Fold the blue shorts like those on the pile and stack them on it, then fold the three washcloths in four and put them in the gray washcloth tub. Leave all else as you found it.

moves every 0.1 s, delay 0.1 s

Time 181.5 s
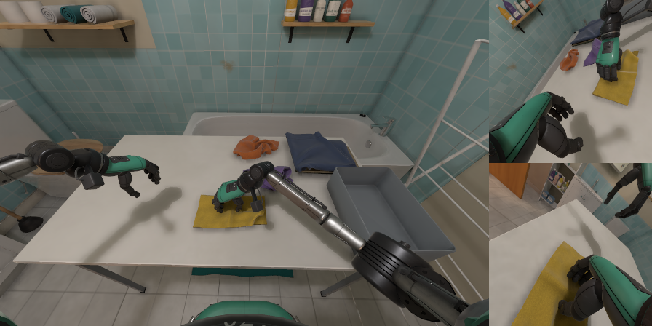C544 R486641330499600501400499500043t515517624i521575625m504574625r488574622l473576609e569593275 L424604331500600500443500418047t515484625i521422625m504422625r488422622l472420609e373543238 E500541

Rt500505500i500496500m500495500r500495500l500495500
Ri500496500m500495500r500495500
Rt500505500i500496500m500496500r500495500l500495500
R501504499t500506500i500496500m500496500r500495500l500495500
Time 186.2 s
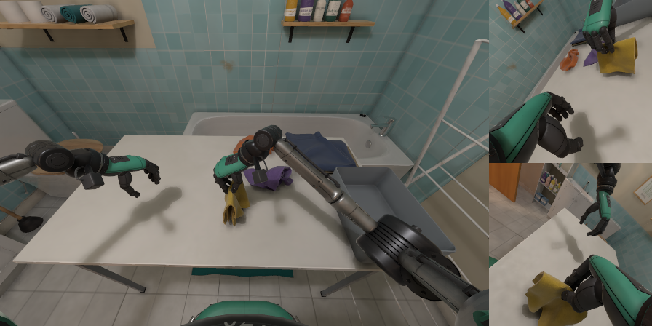C544 R488610331500600500400500507003t516533625i522551626m504550626r487547621l472549609e572587281 L424604331500600500443500418047t515484625i521422625m504422625r488422622l472420609e373543238 E500541

R508479501500513500500
R511480501499515500500
R513482502500515500500t506546475
R514484502500515500500
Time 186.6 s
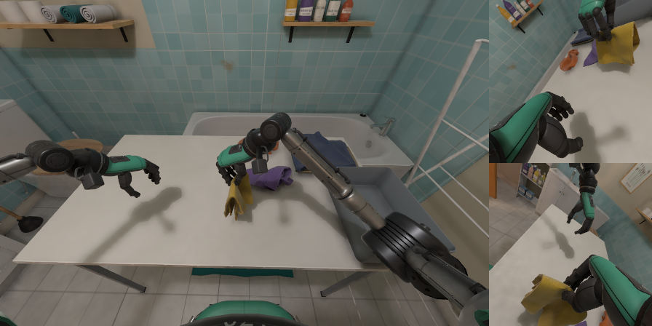C544 R492600331500600499403500525003t515533625i522551626m504550626r487547621l472549609e575585281 L424604331500600500443500418047t515484625i521422625m504422625r488422622l472420609e373543237 E500541

R512488501500512500500
R510492501500508499500m501484491
R505496500500504499500
hold
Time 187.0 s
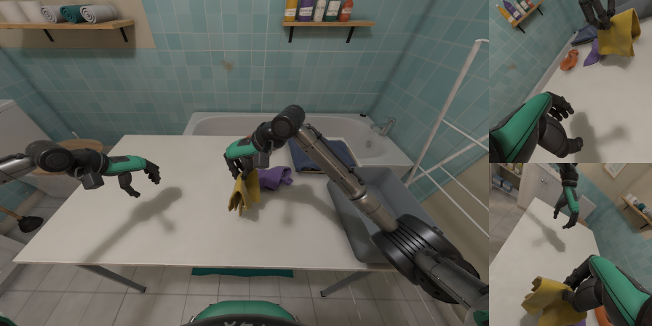C544 R497595332500600499409500541003t514533625i522551626m504551626r487547621l472549609e578585280 L424604331500600500443500418047t515484625i521422625m504422625r488422622l472420609e373543238 E500541

R500500500
hold
hold
hold
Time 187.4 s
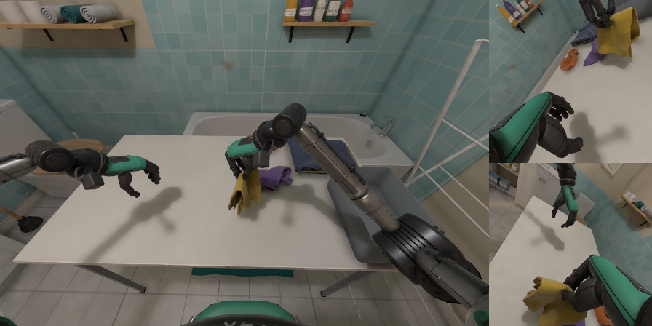C544 R497595332501600499409501542003t514533625i522551626m504551626r487547621l472549609e579585280 L424604331500600500443500418047t515484625i521422625m504422625r488422622l472420609e373543237 E500541

hold
hold
hold
hold
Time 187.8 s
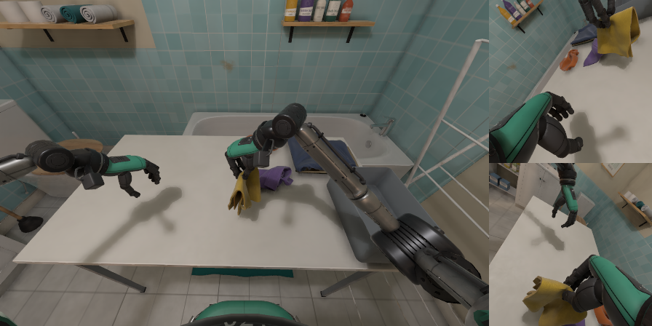C544 R497595332501600499409501542003t514533625i522551626m504551626r487547621l472549609e579585280 L424604331500600500443500418047t515484625i521422625m504422625r488422622l472420609e373543238 E500541

hold
hold
hold
hold
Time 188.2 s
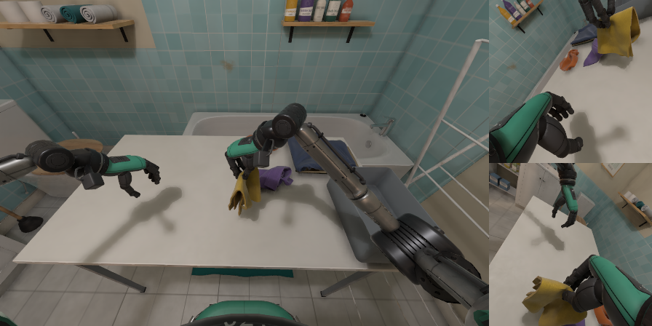C544 R497595332501600499409501542003t514533625i522551626m504551626r487547621l472549609e579585280 L424604331500600500443500418047t515484625i521422625m504422625r488422622l472420609e373543238 E500541

hold
hold
R500500500500501500500
hold
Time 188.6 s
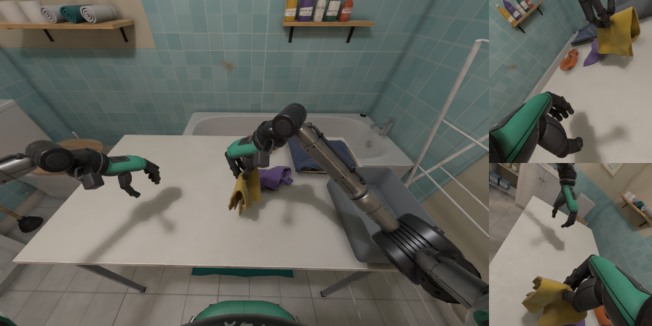C544 R497595332501600499409501542003t514533625i522551626m504551626r487547621l472549609e579585280 L424604331500600500443500418047t515484625i521422625m504422625r488422622l472420609e373543238 E500541

hold
hold
hold
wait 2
R503498500500503500500 L502499499500502500500
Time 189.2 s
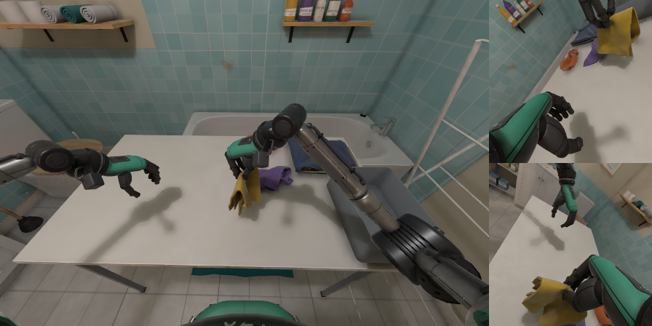C544 R497595332500600499410501543003t514533625i522551626m504551626r487547621l472549609e579585280 L424604331500600500443500418047t515484625i521422625m504422625r488422622l472420609e373543238 E500541

R505496500500506500500 L505499499500504500500
R508495501500510500500 L508500499500505500500
R509494502500514500500 L509500498500507500500
R510493502500515500500 L510499498500508500500
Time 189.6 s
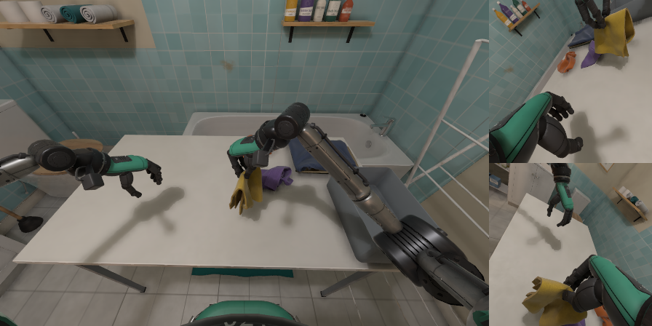C544 R499594332500600499414501550003t514533625i522551626m504551626r487547621l472549609e580585280 L426604331500600500439500421047t515484625i521422625m504422625r488422622l472420609e373546238 E500541

R510493502500515500500 L510499499500508500500
R510493502500514500500 L510499499500508500500
R510493502500514500500 L511500498500508499500
R511494501500515500500 L511500498500508499500
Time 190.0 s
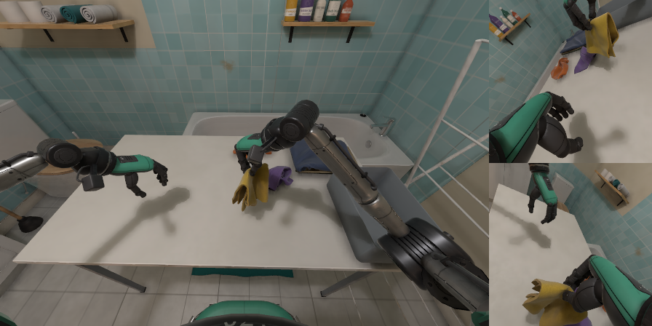C544 R503591333500600500427500568003t513533624i522551626m504551627r487547621l472549609e581585278 L430604330500600500430500429047t515484625i521422625m504422625r488422622l472420609e374552240 E500541

R511494501500515500500 L510499498500508500500
R510493502500515500500 L510499498500508500500
R510493502500514500500 L511499498500508500500
R510493502500514500500 L511500498500508500500
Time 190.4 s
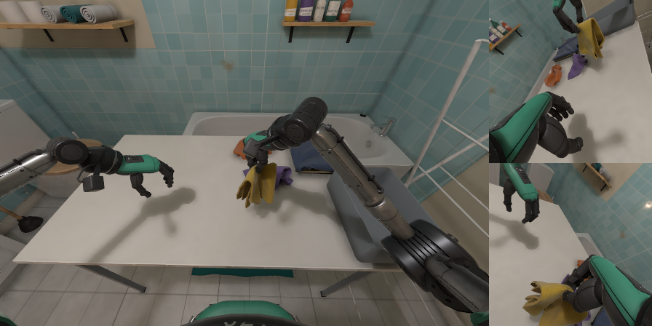C544 R508588334500600500443500582003t512533624i522551626m504551627r487547622l472549609e582586278 L435604329501600500422500438047t515484625i521422625m504422625r488422622l472420609e376557242 E500541

R510493502500515499500 L511499499501508500500
R510493502500515499500 L510499499500508500500
R509493501500514500500 L510499498500507500500
R508494501500511500500 L508500499500506500500
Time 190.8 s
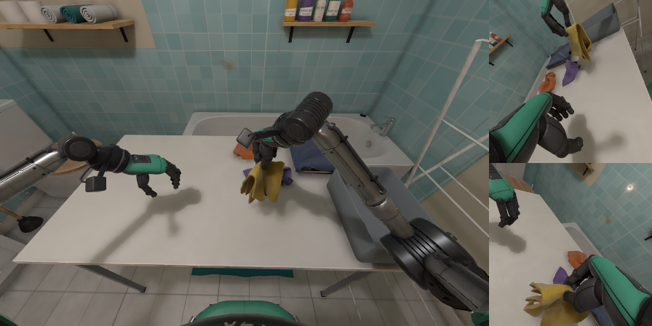C544 R513585335500600500465500594003t511533624i522550626m504551627r487548622l472549609e582585279 L440604329500600500414500448047t515484625i521422625m504422625r488422622l472420609e379562245 E500541

R506496501500508500500 L506500499500504500500
R503498501500505500500 L503499499500502500500
hold
L500500500
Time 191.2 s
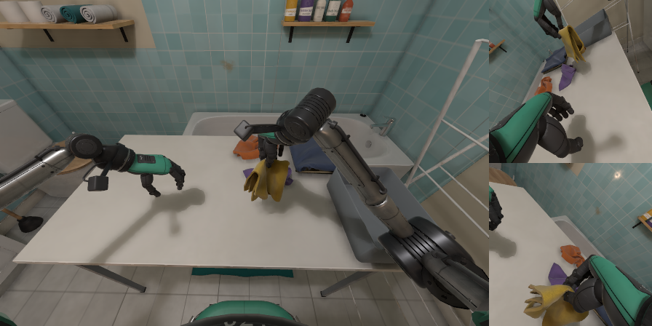C544 R515584336499600500475500597003t511533624i522550626m504552627r487548622l472549609e581585279 L442604328500600500412500453047t515484625i521422625m504422625r488422622l472420609e379564247 E500541

hold
hold
hold
hold
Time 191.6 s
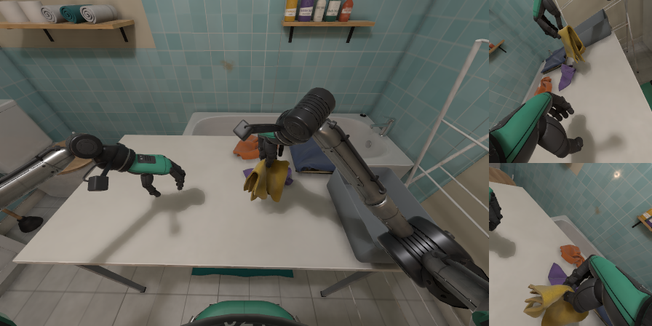C544 R515584336500600500475500597003t511533624i522550626m504552627r487548622l472549609e581585279 L442604328500600500412500453047t515484625i521422625m504422625r488422622l472420609e380564247 E500541

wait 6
R508496499
R517493499500502500500
R526490498499503500500
R533487497499504500500
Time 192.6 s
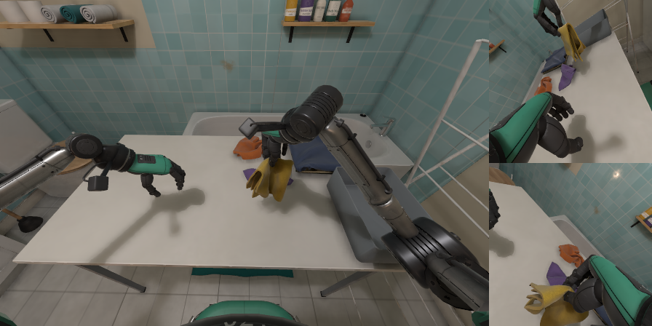C544 R519582335500600500476500597003t511533624i522550626m504552627r487548622l472549609e585584278 L442604328500600500412500453047t515484625i521422625m504422625r488422622l472420609e380564247 E500541

R536486497500504499500e524492492
R537488497500504499500e533484491
R537489496500503500500e539477488
R537490496500503500500e536480484
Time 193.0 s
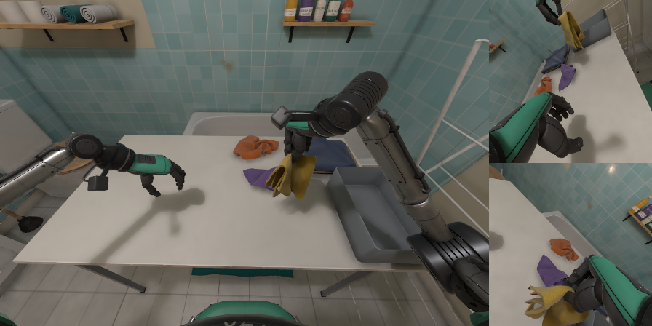C544 R533577335500600500481500598002t510533624i522550626m504552627r487548622l472549609e594581275 L442604328500600500412500453047t515484625i521422625m504422625r488422622l472420609e380564247 E500541

R537492496500504500500e527487481
R537494496499504500500
R538495496499503499500
R539497497500503499500
